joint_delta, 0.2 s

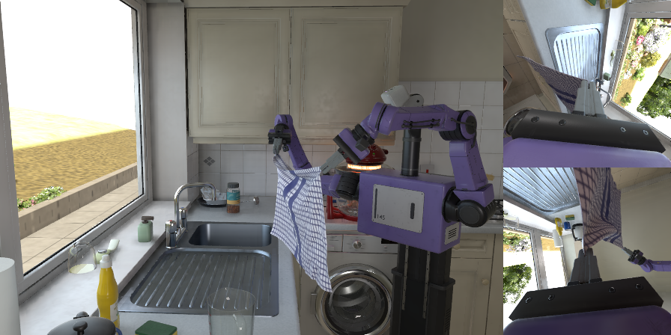R joints 122 114 119 110 -11 -114 19, 297 -453 443, 72 51 -48, -58 82 0, 2. L joints 168 -8 8 77 -156 74 8, 557 10 449, 34 -63 -69, 33 -61 72, 2. Torso joints 778. Camera 1502 754 634, -66 -74 -15, -75 66 0

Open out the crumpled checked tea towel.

R500499504499507497502498 L501500499499500502497498
